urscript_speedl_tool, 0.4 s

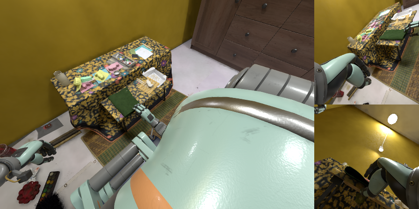R -134 670 409, -75 32 58, -25 -95 20, 35, tips 15 21 125, 21 71 125, 4 72 125, -12 72 122. L -422 513 100, 0 100 -1, 26 -1 -96, 5, tips 15 -37 124, 21 -57 125, 4 -58 126, -12 -58 122. Camera 677, 1 82 57, 100 -1 0

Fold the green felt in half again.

speedl(in_tool([0.000, 0.000, 0.000, 0.00, 0.00, 0.00]), a=5) # right
rq_move(201) # right
set_thumb([0.000, 0.013, 0.000]) # right
set_index([0.000, -0.017, 0.000]) # right
set_middle([0.000, -0.019, 0.001]) # right
set_ring([0.000, -0.021, 0.000]) # right
speedl(in_tool([0.000, 0.000, 0.000, 0.00, 0.00, 0.00]), a=5) # left
rq_move(240) # left
set_thumb([0.000, 0.000, 0.000]) # left
set_index([0.000, 0.000, 0.000]) # left
set_middle([0.000, 0.000, 0.000]) # left
set_ring([0.000, 0.000, 0.000]) # left
